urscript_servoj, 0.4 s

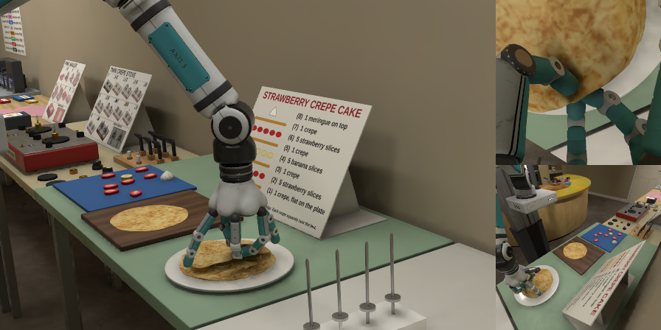R joints 47 54 92 1 34 54, 448 -415 45, 0 1 -100, -19 -98 -1, 3, tips 0 -15 131, 93 -30 143, 6 2 134, -6 4 133, -94 -30 143. Torso joints 830. Base. Camera -313 -1355 544, 62 74 -26, 75 -65 -6
servoj([0.8221, 0.9493, 1.5988, 0.0106, 0.5989, 0.9351])
rq_move(250)
set_thumb([0.000, -0.015, 0.131])
set_index([0.093, -0.030, 0.143])
set_middle([0.006, 0.002, 0.134])
set_ring([-0.006, 0.004, 0.133])
set_little([-0.094, -0.030, 0.143])
set_torso([0.830])
set_base([0.000, 0.000, 0.0000])

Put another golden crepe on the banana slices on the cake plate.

servoj([0.8233, 0.9553, 1.5976, 0.0086, 0.5907, 0.9358])
rq_move(255)
set_thumb([0.000, -0.013, 0.130])
set_middle([0.000, 0.000, 0.130])
set_ring([0.000, 0.001, 0.130])
set_little([-0.093, -0.030, 0.143])
